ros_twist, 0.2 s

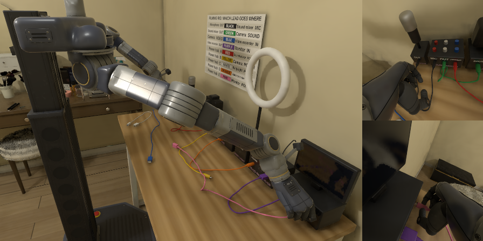R 615 -545 27, 29 2 -96, 8 -100 0, 1, tips 16 35 106, 19 56 108, 7 45 63, -10 43 56, -22 42 51. L 447 343 101, 11 -29 -95, -76 -64 11, 9, tips 17 -29 107, 18 -64 108, 6 -44 74, -10 -40 66, -21 -39 59. Base. Camera 132 -900 567, 27 87 -43, 96 -29 0

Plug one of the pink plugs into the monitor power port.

right_twist: {linear: {x: 0.000, y: 0.000, z: 0.000}, angular: {x: 0.00, y: 0.00, z: 0.00}}
right_gripper: {position: 0.000}
right_thumb: {thumb_x: 0.000, thumb_y: 0.010, thumb_z: -0.005}
right_index: {index_x: 0.000, index_y: -0.006, index_z: -0.005}
right_middle: {middle_x: 0.000, middle_y: 0.000, middle_z: 0.000}
right_ring: {ring_x: 0.000, ring_y: 0.000, ring_z: 0.000}
right_little: {little_x: 0.000, little_y: 0.000, little_z: 0.000}
left_twist: {linear: {x: 0.000, y: 0.000, z: 0.000}, angular: {x: 0.00, y: 0.00, z: 0.00}}
left_gripper: {position: 0.009}
left_thumb: {thumb_x: 0.000, thumb_y: 0.000, thumb_z: 0.000}
left_index: {index_x: 0.000, index_y: 0.000, index_z: 0.000}
left_middle: {middle_x: 0.000, middle_y: 0.000, middle_z: 0.000}
left_ring: {ring_x: 0.000, ring_y: 0.000, ring_z: 0.000}
left_little: {little_x: 0.000, little_y: 0.000, little_z: 0.000}
cmd_vel: {linear: {x: 0.000, y: 0.000}, angular: {z: 0.00}}
